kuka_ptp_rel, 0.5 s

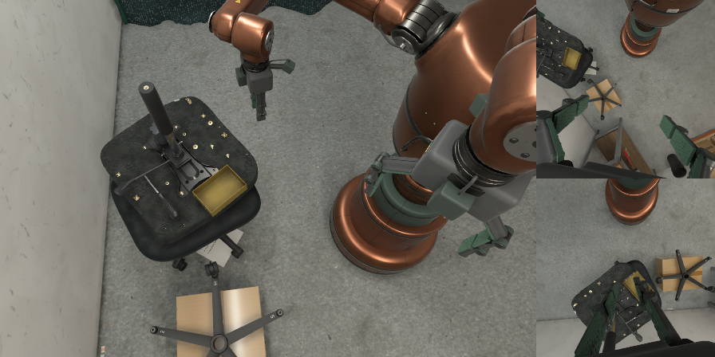R joints -22 89 33 110 -86 97 -131, 348 -510 994, -1 0 -100, 58 82 0, 36. L joints 123 30 -61 68 115 -115 75, 553 -43 1329, 0 0 -100, 0 100 0, 138. Torso joints 381. Camera 819 -111 1817, -34 -26 -90, -61 79 0

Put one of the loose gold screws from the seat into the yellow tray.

R: PTP_REL {A1 3.42, A2 -4.25, A3 -14.76, A4 -9.67, A5 -6.98, A6 -10.60, A7 6.71}
L: PTP_REL {A1 0.01, A2 -0.03, A3 -0.01, A4 -0.05, A5 -0.02, A6 -0.01, A7 -0.02}
